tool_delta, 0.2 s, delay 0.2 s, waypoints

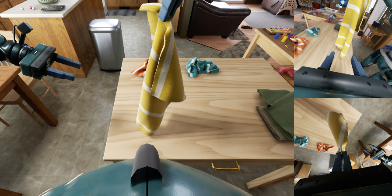R 42 99 327, -27 91 32, -76 0 -65, 6. L -240 283 375, 92 40 1, 1 0 -100, 52. Base. Head 0 48. Camera 1420, 0 74 67, 100 0 0

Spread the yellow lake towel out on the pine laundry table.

R500500500500500500501 L512552525506511498483 B500500500 E500500
